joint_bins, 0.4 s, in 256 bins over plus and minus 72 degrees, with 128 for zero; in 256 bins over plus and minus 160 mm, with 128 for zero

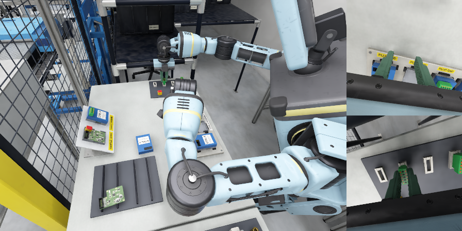R joints 119 16 -87 41 -93 91 -95, 688 -213 41, 0 -1 -100, -86 -51 0, 14. L joints 119 38 -84 113 92 -95 111, 458 146 71, 0 0 -100, 58 -81 0, 44. Torso joints 375. Base. Camera 334 603 624, 24 -67 -70, -93 -36 3

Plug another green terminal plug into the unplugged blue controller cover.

135 128 130 131 130 135 131 17 127 148 128 114 126 127 98 101 131 128 128 128
